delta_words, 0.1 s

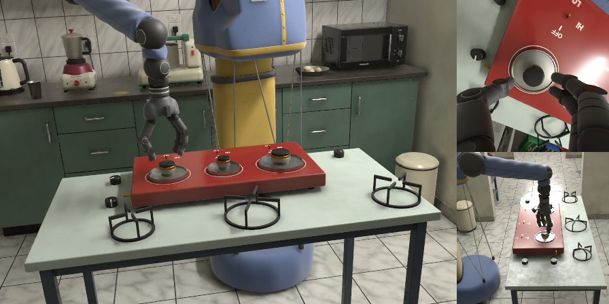R -221 489 1364, 0 100 0, 81 0 58, 68, tips 0 -46 176, 15 44 178, -15 44 178. Base. Camera 632, -2 34 94, 100 5 0

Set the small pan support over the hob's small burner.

R left 1 up 2 near 4 close 10t500508500i500493500m500492500 B500500500
